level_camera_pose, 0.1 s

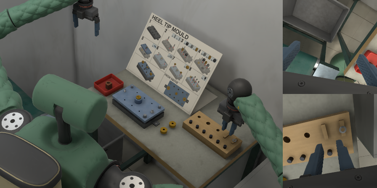R 412 1192 1158, -1 100 0, 69 1 -72, 25. L -193 1097 1683, 1 100 1, 84 0 -54, 110. Camera 1283, 4 66 75, 100 -6 0
R603798539499600500569501428025 L452774671501600501584500446110

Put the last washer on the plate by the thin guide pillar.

R609801537500600500569500428025 L452775670500600501584500446110
